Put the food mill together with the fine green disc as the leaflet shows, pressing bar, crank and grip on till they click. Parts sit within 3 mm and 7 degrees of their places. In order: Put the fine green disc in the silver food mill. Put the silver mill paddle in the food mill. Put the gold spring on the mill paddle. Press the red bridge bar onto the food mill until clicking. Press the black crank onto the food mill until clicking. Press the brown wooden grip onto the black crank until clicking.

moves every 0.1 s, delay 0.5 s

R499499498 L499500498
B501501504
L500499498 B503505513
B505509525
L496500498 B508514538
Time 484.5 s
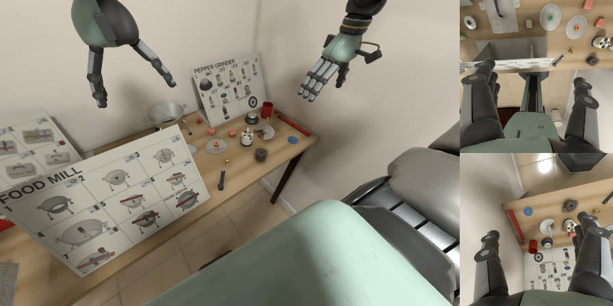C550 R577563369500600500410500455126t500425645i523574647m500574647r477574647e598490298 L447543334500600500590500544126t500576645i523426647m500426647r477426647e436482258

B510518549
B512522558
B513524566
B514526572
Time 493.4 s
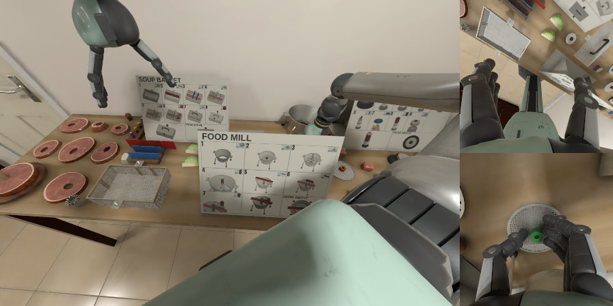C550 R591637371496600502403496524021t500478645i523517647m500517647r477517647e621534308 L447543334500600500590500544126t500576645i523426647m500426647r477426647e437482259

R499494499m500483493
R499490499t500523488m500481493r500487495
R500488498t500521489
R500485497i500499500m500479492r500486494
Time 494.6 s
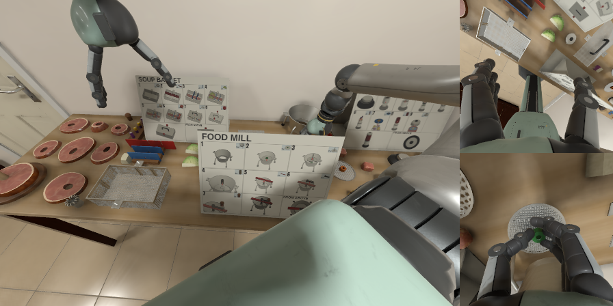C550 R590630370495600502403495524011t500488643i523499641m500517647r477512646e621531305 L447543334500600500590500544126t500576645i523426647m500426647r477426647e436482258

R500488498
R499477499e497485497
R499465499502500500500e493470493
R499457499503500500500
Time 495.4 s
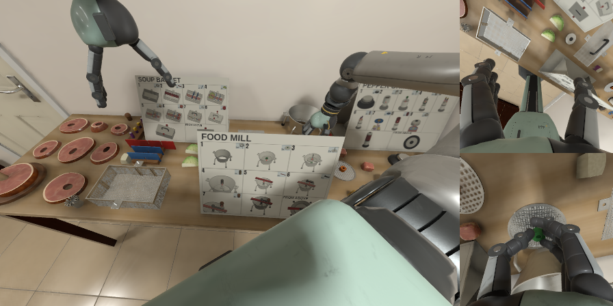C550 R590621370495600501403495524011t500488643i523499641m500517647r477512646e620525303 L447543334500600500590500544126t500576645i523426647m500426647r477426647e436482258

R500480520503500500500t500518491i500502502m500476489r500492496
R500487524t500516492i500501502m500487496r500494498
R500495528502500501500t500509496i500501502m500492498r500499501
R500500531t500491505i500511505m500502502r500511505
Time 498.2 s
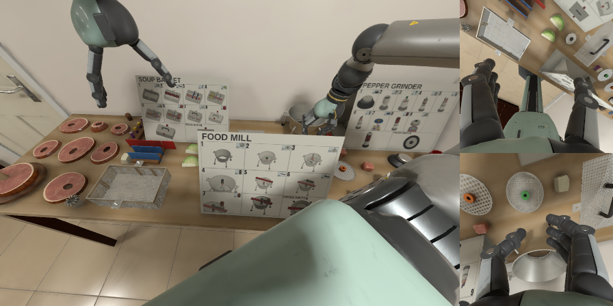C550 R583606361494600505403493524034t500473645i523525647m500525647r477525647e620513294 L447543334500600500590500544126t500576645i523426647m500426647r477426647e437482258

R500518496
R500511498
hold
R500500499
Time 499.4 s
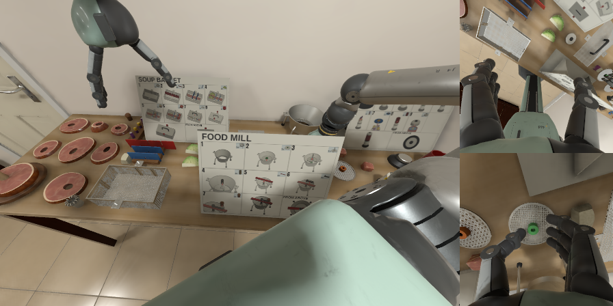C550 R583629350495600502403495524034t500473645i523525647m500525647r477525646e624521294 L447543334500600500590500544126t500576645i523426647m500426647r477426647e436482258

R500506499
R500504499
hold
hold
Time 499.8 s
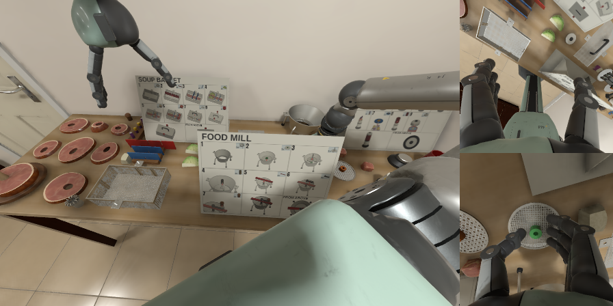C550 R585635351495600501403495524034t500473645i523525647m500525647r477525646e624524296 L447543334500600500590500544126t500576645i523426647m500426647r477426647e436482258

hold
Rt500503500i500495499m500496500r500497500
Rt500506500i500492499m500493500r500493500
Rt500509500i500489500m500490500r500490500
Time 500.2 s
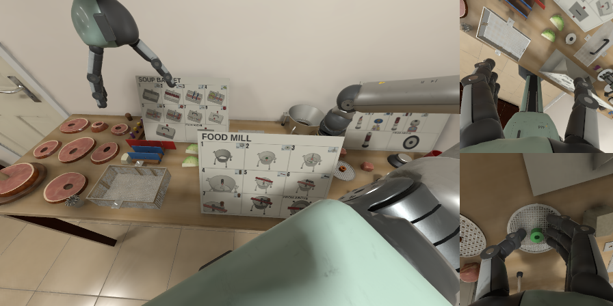C550 R585637351495600501403495524033t500474645i523525647m500525647r477525646e624526297 L447543334500600500590500544126t500576645i523426647m500426647r477426647e436482259

Rt500511500i500489500m500489500r500489500
Rt500511500i500495500m500495500r500495500
Rt500504501i500496500m500500499r500495500
Rt500499500i500499500m500497499r500499500
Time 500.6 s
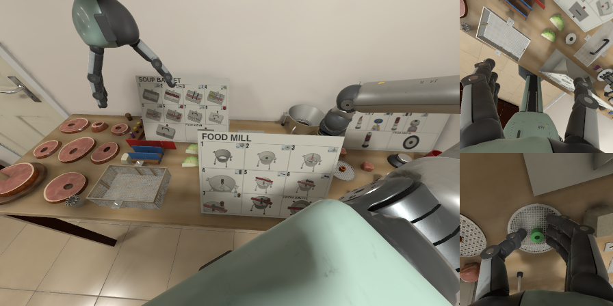C550 R585637351496600501403496524031t500475645i523523647m500523647r477523646e624526297 L447543334500600500590500544126t500576645i523426647m500426647r477426647e437482259

Rt500508496i500494498m500490497r500494498
R499500499t500519491i500490495m500485495r500489495
R499497499t500526486i500487494m500482493r500485493
R499493499t500524487r500487494
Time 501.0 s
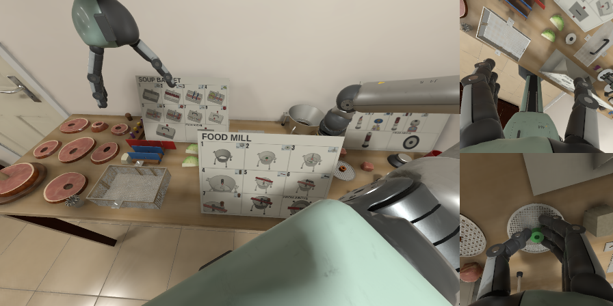C550 R585637351496600501403496524015t500484645i523512647m500516648r477514647e624526297 L447543334500600500590500544126t500576645i523426647m500426647r477426647e437482259

R500490498i500494498m500481493r500486494
R500487498t500522489m500480492
R500485499t500521489i500499500r500485494
R499484499m500479491
R499483498
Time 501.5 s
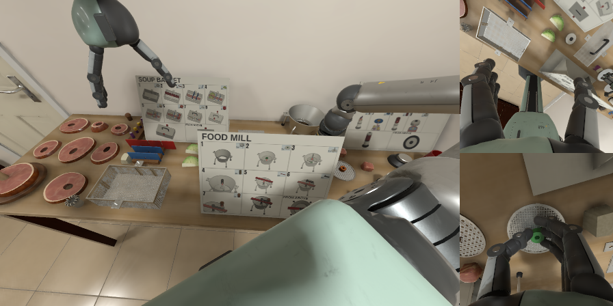C550 R585637351495600501403495524012t500486643i523503643m500515647r477512646e624526297 L447543334500600500590500544126t500576645i523426647m500426647r477426647e436482258

R500483498
R500487499
R499492499
hold
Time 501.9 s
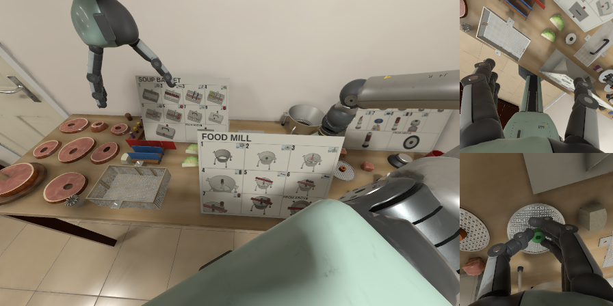C550 R585632351495600501403495524011t500488643i523497641m500516648r477512646e624523295 L447543334500600500590500544126t500576645i523426647m500426647r477426647e436482258

hold
hold
hold
R500489498
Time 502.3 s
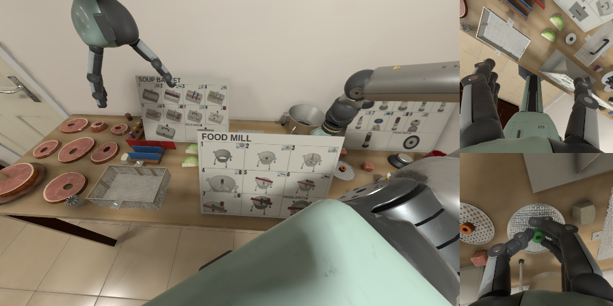C550 R585626351495600501403495524011t500488643i523497641m500516648r477512646e623519293 L447543334500600500590500544126t500576645i523426647m500426647r477426647e436482258

R500478498
R499465498500500501500
R499454499
R500447498500500501500
R500444498e490474484
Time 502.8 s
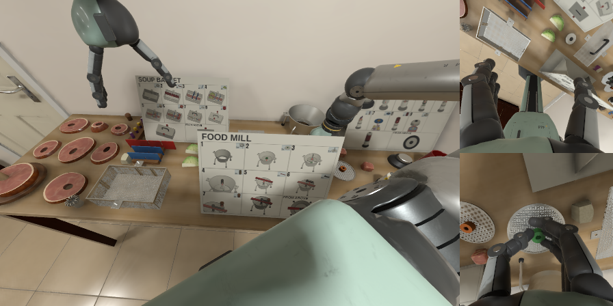C550 R585625351495600501403495524011t500488643i523497641m500516648r477512646e623519293 L447543334500600500590500544126t500576645i523426647m500426647r477426647e436482258

R500445500500500501500t500520490m500478490r500485493
R501447502e484472489
R501455507500500501500
R501465514e482479505
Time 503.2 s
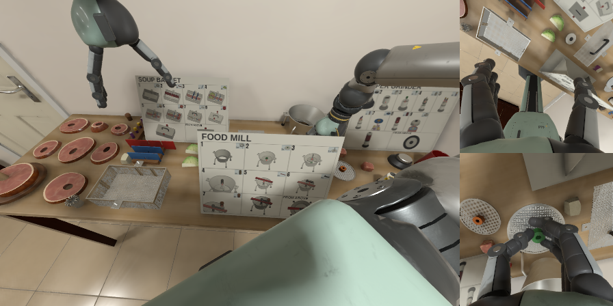C550 R585612351494600501403494524011t500488643i523497641m500516648r477512646e622512288 L447543334500600500590500544126t500576645i523426647m500426647r477426647e436482258

R502479523500500501500
R504492531
R505507538500500501500
R506517542
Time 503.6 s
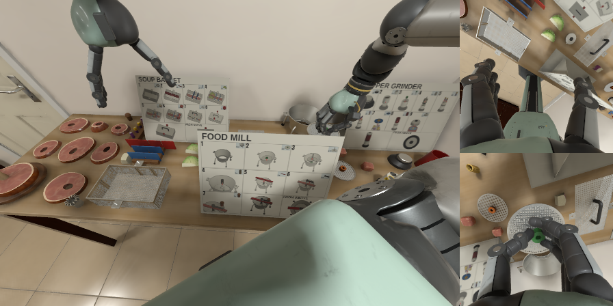C550 R585588351493600502403493524011t500488643i523497641m500516647r477512646e617501281 L447543334500600500590500544126t500576645i523426647m500426647r477426647e437482258

R507524545
R507526545501500501500
R506526542
R505523538
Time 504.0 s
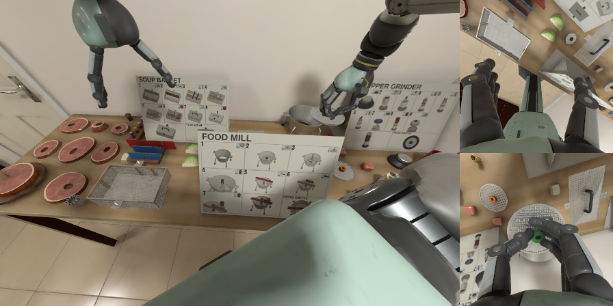C550 R587579361492600501403492524011t500488643i523497641m500516647r477512646e610495287 L447543334500600500590500544126t500576645i523426647m500426647r477426647e437482259

R504519531
R503514524
R502509515
R501505509
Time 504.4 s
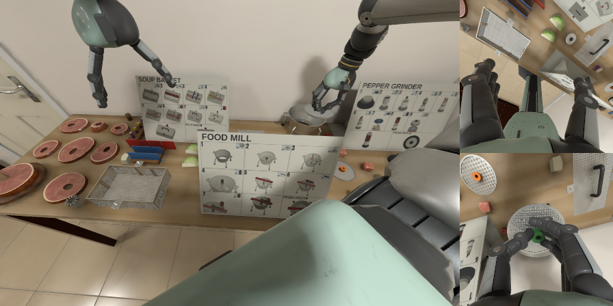C550 R589588380490600500403491524011t500488643i523497641m500516647r477512646e603499304 L447543334500600500590500544126t500576645i523426647m500426647r477426647e436482258

R501502503
R500500500
hold
hold
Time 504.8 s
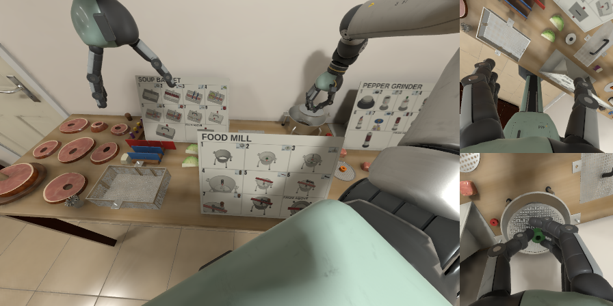C550 R591597395490600501403490524011t500488643i523497641m500516647r477512646e596506317 L447543334500600500590500544126t500576645i523426647m500426647r477426647e436481258

R499504498501500501500
R499510499t500519491m500477490
R500518499
R500524499
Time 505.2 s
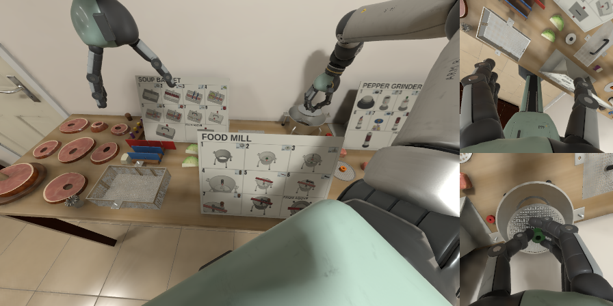C550 R592599398490599501403490524011t500488643i523497641m500516647r477512646e594507320 L447543333500600500590500544126t500576645i523426647m500426647r477426647e436481258

R500527498
R499525498
R499522497
R500518498
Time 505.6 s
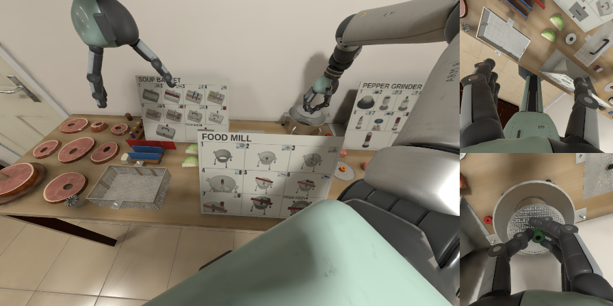C550 R592603398489599502404489524011t500487643i523497641m500516647r477511646e596509320 L447543334500600500590500544126t500576645i523426647m500426647r477426647e436482258

R500514498
R499510499
R499507499
R500506498
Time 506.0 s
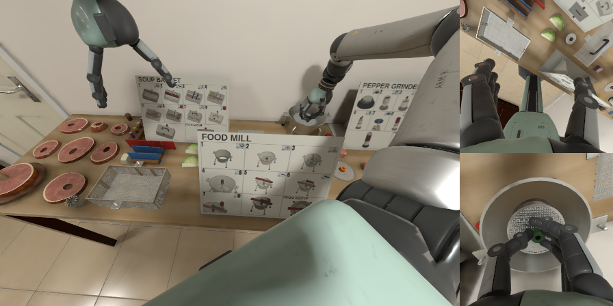C550 R592614398489599502404489524011t500487643i523497641m500516647r477511646e597514322 L447543334500600500590500544126t500576645i523426647m500426647r477426647e436482258

R500507498
R500507498
R500505499
R499503498
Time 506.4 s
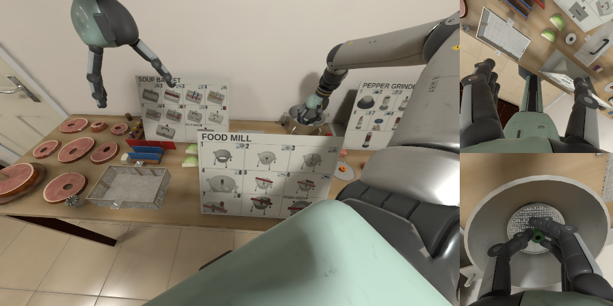C550 R592621398489599502404489524011t500487643i523497641m500516647r477511646e598518323 L447543334500600500590500544126t500576645i523426647m500426647r477426647e436481258

R499501498
hold
Rt500518492r500486494
hold
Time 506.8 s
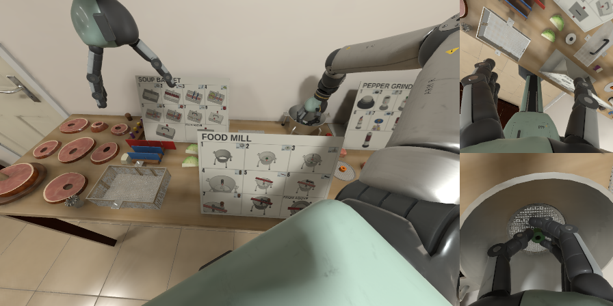C550 R592624398489599502404489524011t500487643i523497641m500516647r477511646e599520324 L447543334500600500590500544126t500576645i523426647m500426647r477426647e436481258

Rt500514494m500483493r500489496
Rt500505498m500494498r500496499
Rt500499500m500501500r500501500
Ri500501500
Rt500499500i500502500r500500499
Rt500499500m500500499r500500499
Rt500496500i500504500m500502499r500503499
Rt500491501i500512503m500506499r500508500
Rt500484502i500520504m500509499r500513500
